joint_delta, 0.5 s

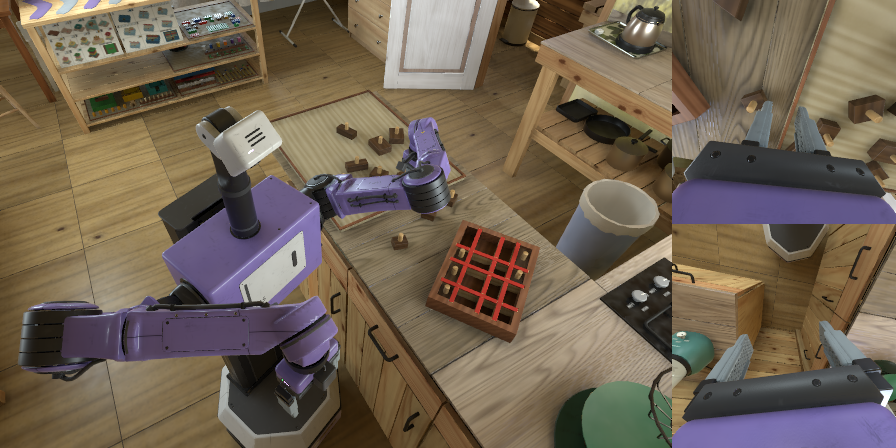R joints 170 31 41 106 4 -107 77, 392 -160 337, 0 0 -100, 0 100 0, 94. L joints 118 7 -91 122 93 -88 -26, 154 590 122, 0 0 -100, -96 28 -1, 34. Torso joints 760. Base. Camera 600 -337 1067, -42 50 -75, 77 64 0

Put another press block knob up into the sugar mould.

R500500500501499500500500 L529699397470500497220500 B500500500
